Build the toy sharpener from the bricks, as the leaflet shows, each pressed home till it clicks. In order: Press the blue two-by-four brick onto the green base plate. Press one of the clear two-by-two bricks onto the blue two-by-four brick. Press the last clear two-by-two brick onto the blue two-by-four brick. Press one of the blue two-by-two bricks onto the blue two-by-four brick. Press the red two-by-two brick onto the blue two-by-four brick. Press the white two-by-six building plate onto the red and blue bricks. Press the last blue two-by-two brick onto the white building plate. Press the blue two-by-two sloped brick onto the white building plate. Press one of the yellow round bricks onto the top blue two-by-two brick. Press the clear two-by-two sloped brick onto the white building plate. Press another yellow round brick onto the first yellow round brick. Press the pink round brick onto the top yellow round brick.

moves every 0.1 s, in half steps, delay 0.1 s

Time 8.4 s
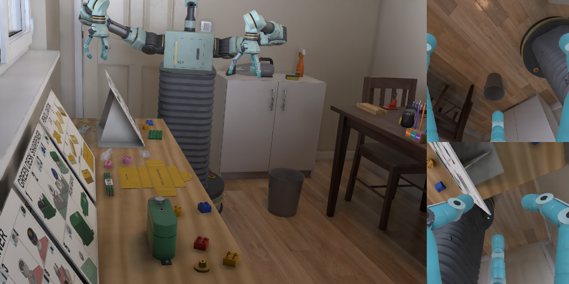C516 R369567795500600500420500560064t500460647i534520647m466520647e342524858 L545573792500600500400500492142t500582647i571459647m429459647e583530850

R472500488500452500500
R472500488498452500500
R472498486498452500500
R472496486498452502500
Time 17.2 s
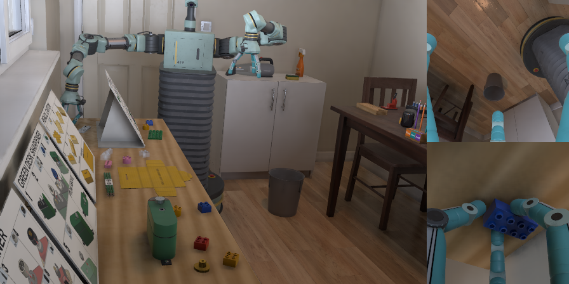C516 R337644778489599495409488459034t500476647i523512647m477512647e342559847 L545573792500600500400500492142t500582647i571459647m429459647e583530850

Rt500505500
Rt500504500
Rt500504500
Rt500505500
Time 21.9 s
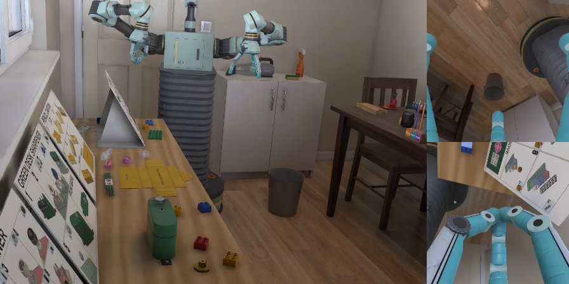C516 R414572807487599499401487496000t500496647i506505647m494505646e359517843 L545573792500600500400500492142t500582647i571459647m429459647e583530850

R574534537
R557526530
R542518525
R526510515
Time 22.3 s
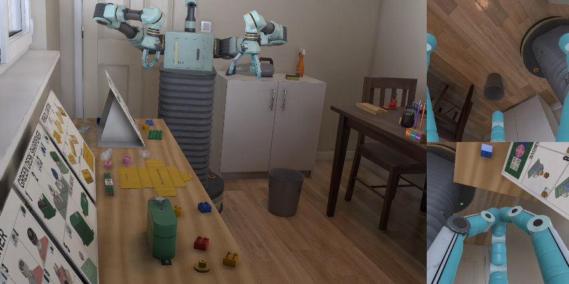C516 R426578813487599499401487496000t500496647i506505647m494505646e366520836 L546573792500600500400500492142t500582647i571459647m429459647e583530850

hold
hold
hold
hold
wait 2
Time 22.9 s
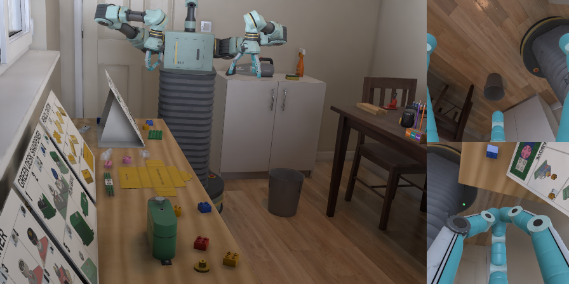C516 R428579814488599499401488496000t500496647i506505647m494505646e368521834 L545573792500600500400500492142t500582647i571459647m429459647e583530850

R498498502
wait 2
R489496502500508498500t500511493i484490488m515490489
R479494502498516498500t500489500i505502498m495502498
R463488503498528498500t500466501i529515501m471515501
R453484503497538495500t500457500i536520501m464520501
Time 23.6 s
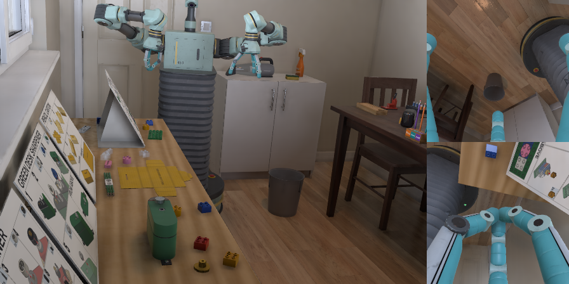C516 R427579814488599499401488500000t500493646i507504646m493504646e366521835 L546573792500600500400500492142t500582647i571459647m429459647e583530850

R444482503497544495500i531518501m469518501
R442480503497546495500t500484499
R443480501497546495500
R443482499497546495500m498501500
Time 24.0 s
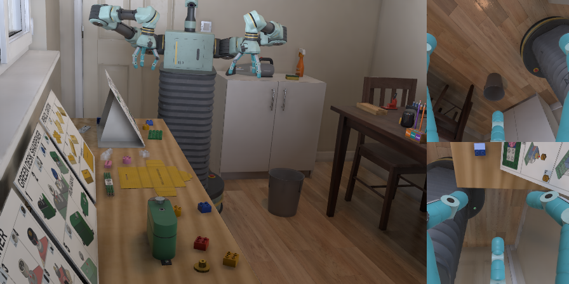C516 R418576814491600500403491523080t500451647i541524647m459524647e359522840 L545573792500600500400500492142t500582647i571459647m429459647e583530850

R445482499497546495500
R445480501497546495500
R445482501497546495500
R443484501499548496500
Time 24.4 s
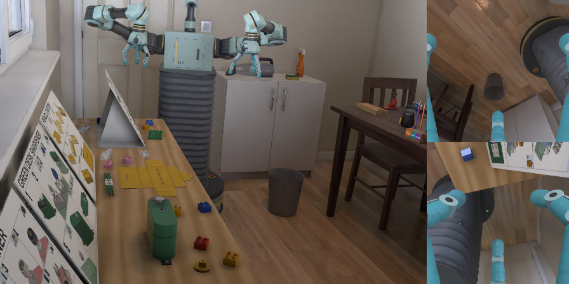C516 R409574814494600500412495548084t500450647i544525647m457525647e351524847 L545573792500600500400500492142t500582647i571459647m429459647e583530850

R444484503499548496500
R444482503497546495500
R444482505496546497500
R444482507496546497500
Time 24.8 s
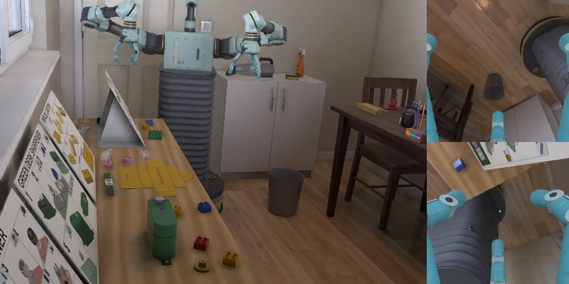C516 R400571814497600501429498570084t500450647i544525647m457525647e345526853 L545573792500600500400500492142t500582647i571459647m429459647e583530850

R442484505498546498500
R441488501498546498500
R440490496498546500500
R440494492500546500500
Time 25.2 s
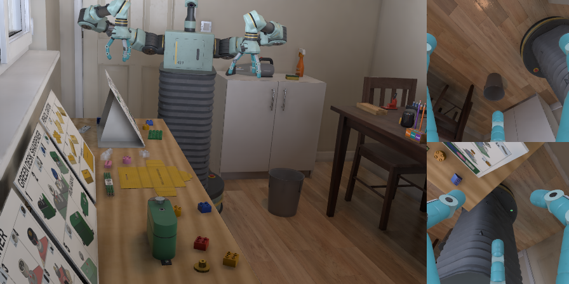C516 R390569814499600500450500587084t500450647i544525647m457525647e340529860 L545573792500600500400500492142t500582647i571459647m429459647e583530850

R442494493500548500500
R442494493500548500500
R442494495500546502500
R442496495500546502500
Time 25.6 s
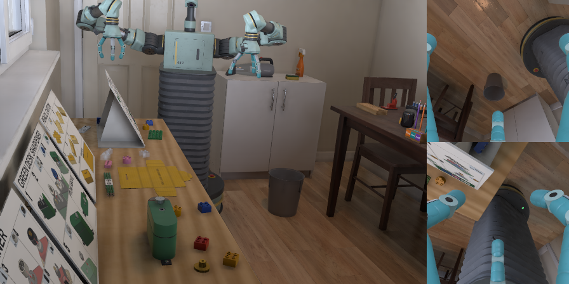C516 R380568812500600500476500597084t500450647i544525647m457525647e337531864 L545573792500600500400500492142t500582647i571459647m429459647e583530850

R442496495500546502500
R440498492500548500500
R438500492500546500500
R438500494498546500500
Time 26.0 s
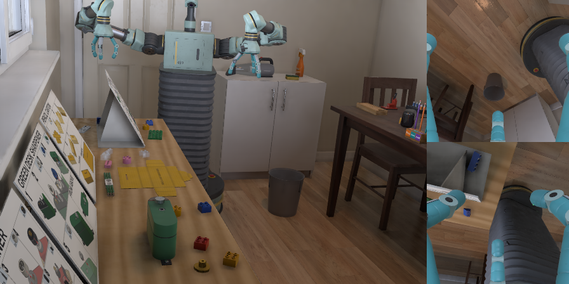C516 R370568811499600500502500600084t500450647i544525647m457525647e334532867 L545573792500600500400500492142t500582647i571459647m429459647e583530850

R438500494498546502500
R440498494500548502500
R442498493500548500500
R444500493500546500500
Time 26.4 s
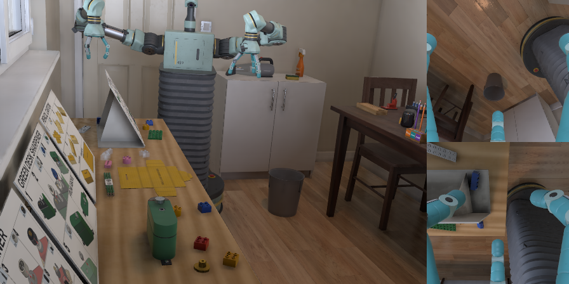C516 R359568809500600500529501596084t500450647i544525647m457525647e333534870 L545573792500600500400500492142t500582647i571459647m429459647e583530850

R454498495500538500500
R464496497500530502500
R480494498500518502500
hold
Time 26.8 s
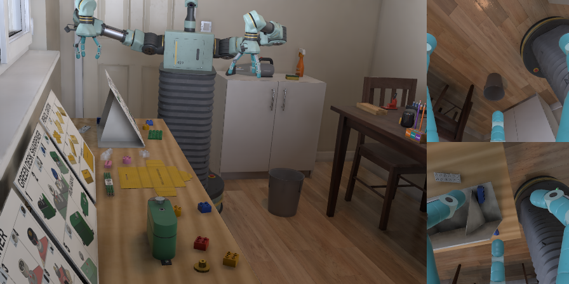C516 R351569808500600500551500586084t500450647i544525647m457525647e332535871 L545573792500600500400500492142t500582647i571459647m429459647e583530850

hold
R502496502
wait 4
R504496503
hold
hold
R504496503t500489500i492495500m508495500
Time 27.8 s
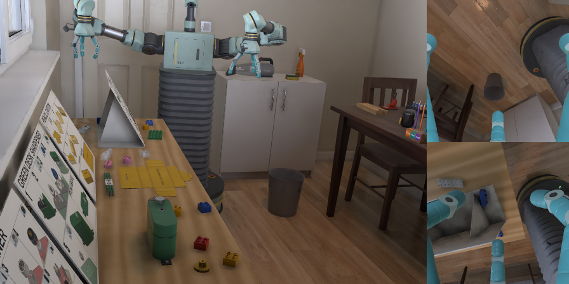C516 R349568807499600500554501584084t500450647i544525647m457525647e332535871 L545573792500600500400500492142t500582647i571459647m429459647e583530850

Rt500494501i494496501m506497501
Rt500495501i494497501m506497501
Rt500497501i494497501m506497501
Rt500496501i493496501m506496501
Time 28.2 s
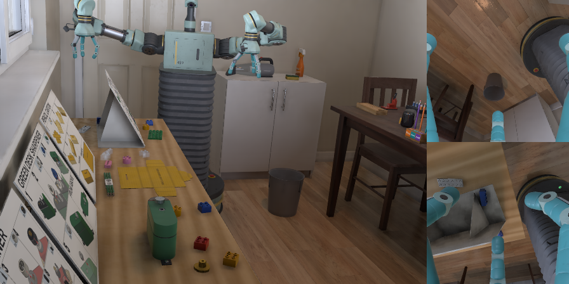C516 R350568807499600500554501584080t500443648i538522648m462522648e332535871 L545573792500600500400500492142t500582647i571459647m429459647e583530850

Rt500496500i493496500m507496500
Rt500496501i493496500m507496500
Rt500496500i493496499m507496499
Rt500496500i493496499m507496499
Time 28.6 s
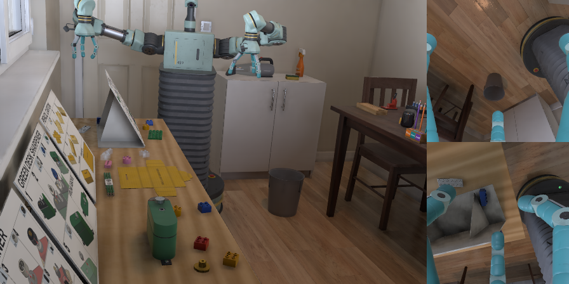C516 R350568807499600500554501584072t500438648i530517648m470517648e332535871 L545573792500600500400500492142t500582647i571459647m429459647e583530850

Rt500495500i493496499m507496499
Ri493496499m507496499
Rt500496500i494497499m506497499
Rt500496500
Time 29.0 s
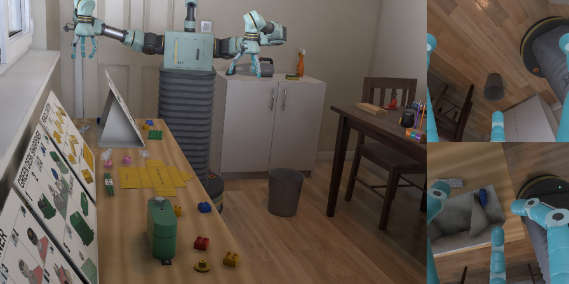C516 R350568807499600500554501584063t500432649i522513647m478513647e332535871 L545573792500600500400500492142t500582647i571459647m429459647e583530850

Rt500495500
R501498504498498500500t500495499
R499500504498494502500t500495499
R499506504496486501500t500495499
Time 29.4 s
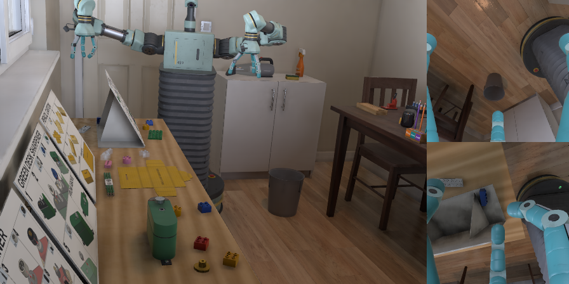C516 R350569807499600499554501584062t500425648i518511646m482511646e332535871 L545573792500600500400500492142t500582647i571459647m429459647e583530850

R497512504495478503500t500496499
R497518506493472505500t500496499
R497524507491466506500t500496499
R496526509489462506500t500496499
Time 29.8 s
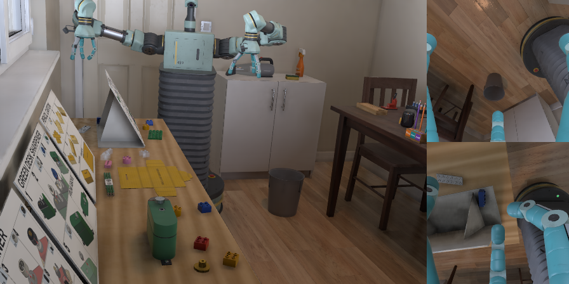C516 R349571808498600496543505590066t500419647i518511646m482511646e331537872 L545573792500600500400500492142t500582647i571459647m429459647e583530850

R496528509489458506500t500496499
R496528509489458506500t500496499
R496530509489458506500t500496498
R494530511489458506500t500496498
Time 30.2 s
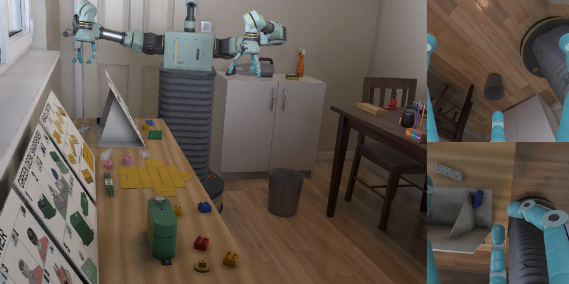C516 R348576808496599489520512597069t500414645i518511646m482511646e328542877 L545573792500600500400500492142t500582647i571459647m429459647e583530850

R494530511489458506500
R493530513491458506500
R496530511491458506500t500499500
R496530511488458508500
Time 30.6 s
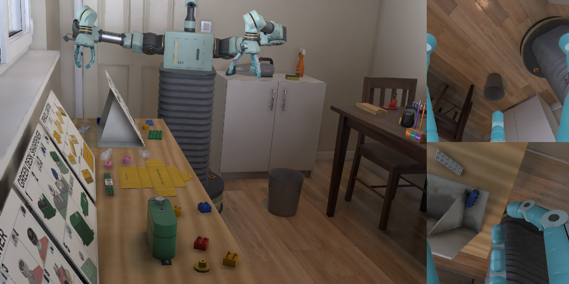C516 R347582810496598482495518598072t500410644i518511646m482511646e326548882 L545573792500600500400500492142t500582647i571459647m429459647e583530850

R496530509489458506500
R496530509489458506500
R496530509489458506500
R496530509489460506500
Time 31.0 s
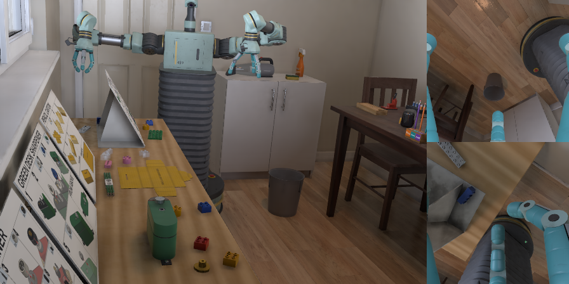C516 R346588811498597475471523593072t500410644i518511646m482511646e324553887 L545573792500600500400500492142t500582647i571459647m429459647e583530850

R497530507489460506500
R497530507489458506500
R496530509488458508500
R496530511488458508500
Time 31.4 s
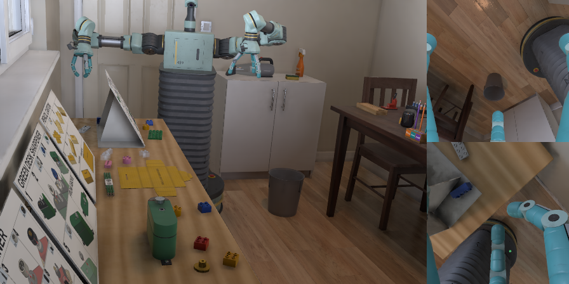C516 R345593811501595469449528581072t500410644i518511646m482511646e323559893 L545573792500600500400500492142t500582647i571459647m429459647e583530850

R496530511489458506500
R496530509489458506500
R497530506489458506500e501528525
R500534502488460510500
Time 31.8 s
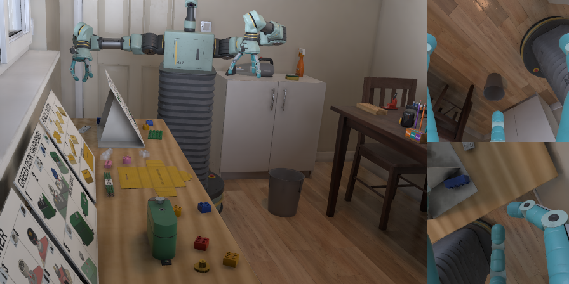C516 R344599813506593463429530564072t500410644i518511646m482511646e323563899 L545573792500600500400500492142t500582647i571459647m429459647e583530849

R507538495487462512500
R515544487489464516500
R521550478486466520500
R526554470485466524500
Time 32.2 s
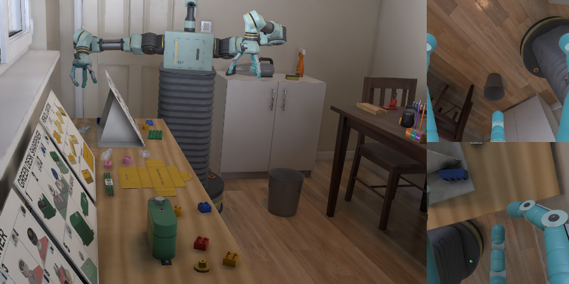C516 R345606811508591459415528545072t500410644i518511646m482511646e323567902 L545573792500600500400500492142t500582647i571459647m429459647e583530849

R531560467483468525500
R533560468483468525500e498476477
R534560470483468525500
R535558468483468525500
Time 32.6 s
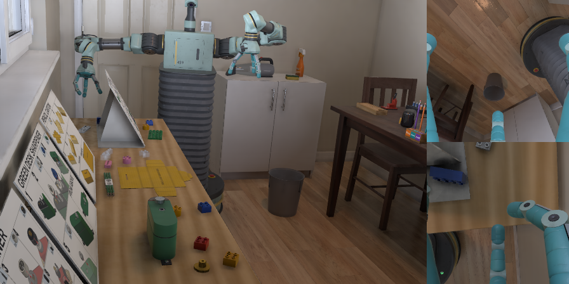C516 R350616805503587452405518526072t500410644i518511646m482511646e323565900 L545573792500600500400500492142t500582647i571459647m429459647e583530849

R536558464483468525500
R538554465485470524500
R542552472488474520500
R548546483489480516500
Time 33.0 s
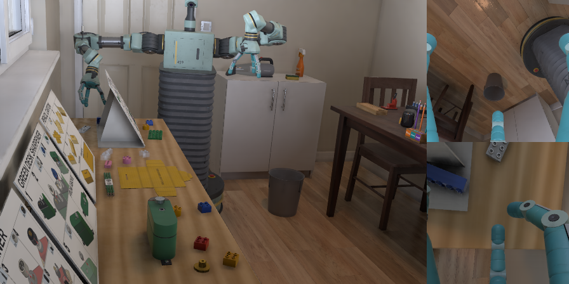C516 R355626799501583444400505507072t500410644i518511646m482511646e323561894 L545573792500600500400500492142t500582647i571459647m429459647e583530849

R553536492492486511500
R551524500e508498457 Le497500495
R542512502
R530506504
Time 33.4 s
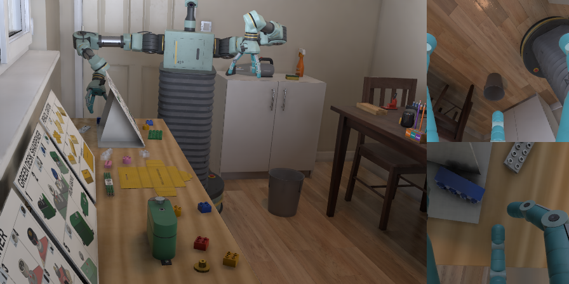C516 R363633797500581441400499499072t500410644i518511646m482511646e325559886 L545573792500600500400500492142t500582647i571459647m429459647e583530849

hold
R507498503
hold
hold
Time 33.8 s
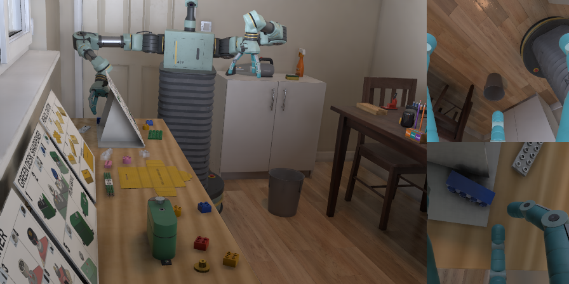C516 R366633797500581441400499499072t500410644i518511646m482511646e325560883 L545573792500600500400500492142t500582647i571459647m429459647e583530849

hold
R502502498
R503506496
R503514494
R503520493
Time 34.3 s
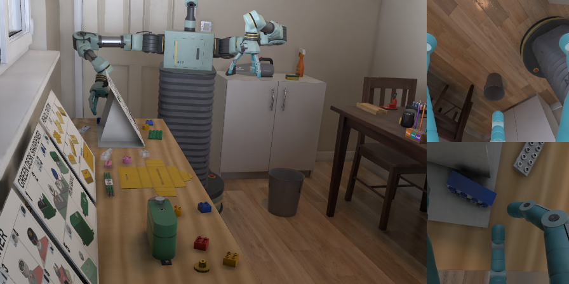C516 R367634797500581441400499499072t500410644i518511646m482511646e325560883 L545573792500600500400500492142t500582647i571459647m429459647e583530849

R505524487
R505528483
R506526481
R505524483
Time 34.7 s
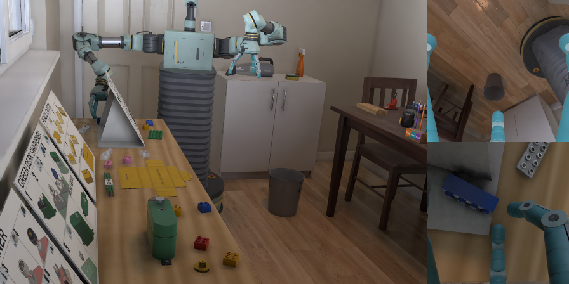C516 R367639794500581441400499499072t500410644i518511646m482511646e326560879 L545573792500600500400500492142t500582647i571459647m429459647e583530849

R507516487
R504510489
R503504494
hold
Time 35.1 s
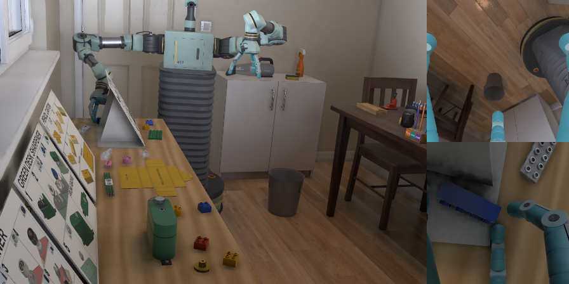C516 R368642792500581441400499499072t500410644i518511646m482511646e328561874 L545573792500600500400500492142t500582647i571459647m429459647e583530849

R502498500
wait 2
Ri496497501m504497501
hold
Rt500501499i496497500m504497500
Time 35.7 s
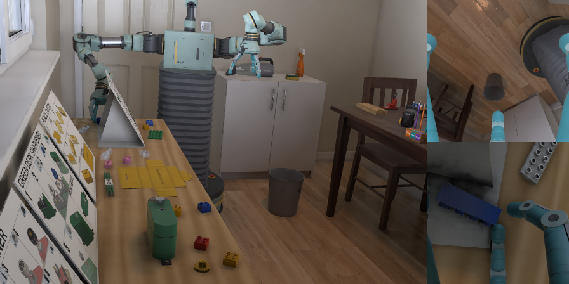C516 R368643791500581441400499499071t500410644i517510647m483510647e328561874 L545573792500600500400500492142t500582647i571459647m429459647e583530850

Ri496497500m504497500
Rt500503500i496497500m505498500
Rt500508502i495498500m505498500
Rt500510503i494497499m505497499
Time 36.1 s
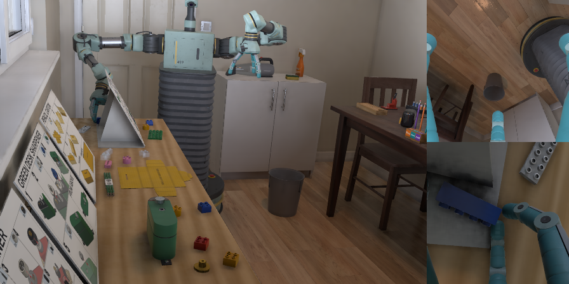C516 R368643791500581441400499499062t500412643i512507647m488507647e328561874 L545573792500600500400500492142t500582647i571459647m429459647e583530850

Rt500510502i496498499
Rt500509501
Rt500508501
Rt500509501i498498500m502498500
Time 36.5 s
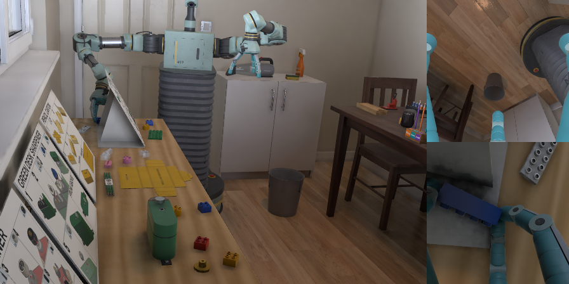C516 R368643791500581441400499499047t500423646i508505647m492505647e328561874 L545573792500600500400500492142t500582647i571459647m429459647e583530850

Rt500508501i498497499m503497499
Ri497496498m504495498
Rt500503502i496494497m505494497
Rt500504503i495493496m505492496
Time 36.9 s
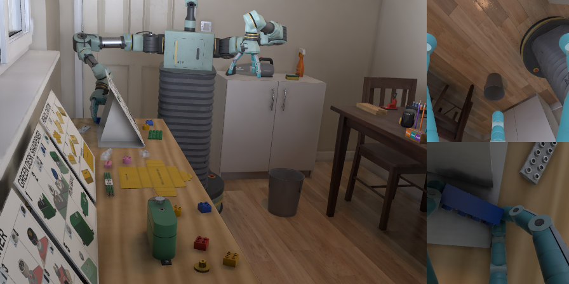C516 R368643791500581441400499499044t500428646i508506648m493506647e328561874 L545573792500600500400500492142t500582647i571459647m429459647e583530850

Ri495492495m505491495
R500498502
hold
Rt500504500i499501500m500501500
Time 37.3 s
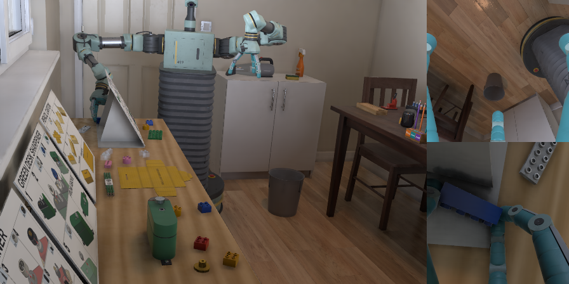C516 R368643791500581441400499499045t500424647i507503646m493504647e328561874 L545573792500600500400500492142t500582647i571459647m429459647e583530849

Rt500505499
Ri498501500m499501500
Rt500505500m500499500
Rt500503501i497497499m500497499
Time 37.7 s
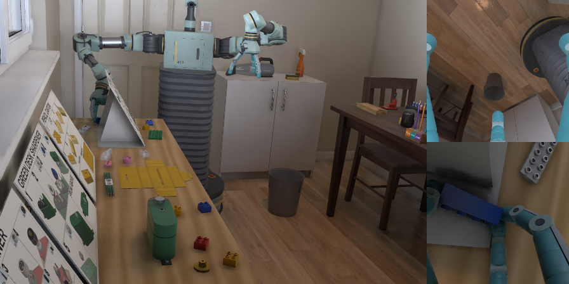C516 R368643791500581441400499499045t500427645i508506647m493506647e328561874 L545573792500600500400500492142t500582647i571459647m429459647e583530850

R498498500t500502502i497495498m501495498
R494496501
R486496499
R480492500
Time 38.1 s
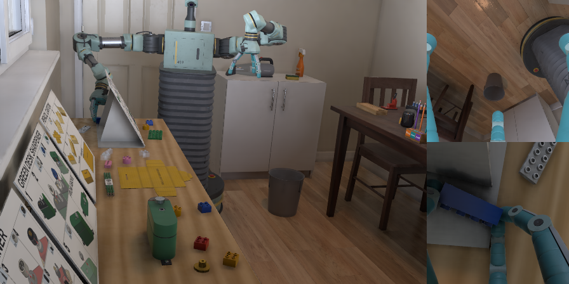C516 R367643791500581441400499499045t500425646i507504647m492504647e328561874 L545573792500600500400500492142t500582647i571459647m429459647e583530850

R472492499
R466492497
R462494499
R461496501
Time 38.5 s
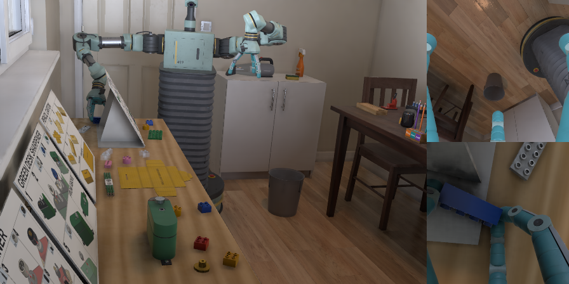C516 R363642791500581441400499499045t500425646i507504647m492504647e327561876 L545573792500600500400500492142t500582647i571459647m429459647e583530849

R461496503
R459496500
R459494500
R461494501
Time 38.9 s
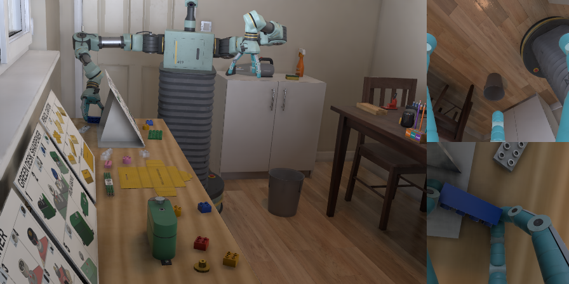C516 R356642790500581441400500499045t500425646i507504647m492504647e326561880 L545573792500600500400500492142t500582647i571459647m429459647e583530850

R469494504
R477496504
R487498504
R493498503
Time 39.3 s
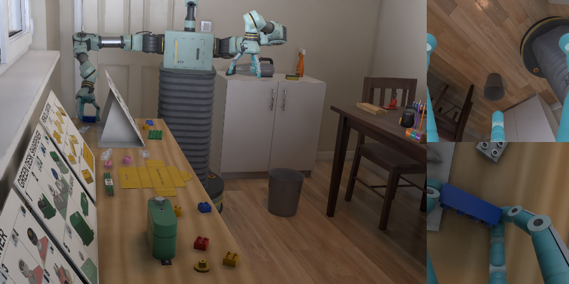C516 R350642790500581441400500499045t500425646i507504647m492504647e325561883 L545573792500600500400500492142t500582647i571459647m429459647e583530850

hold
hold
hold
R502494502498504498500
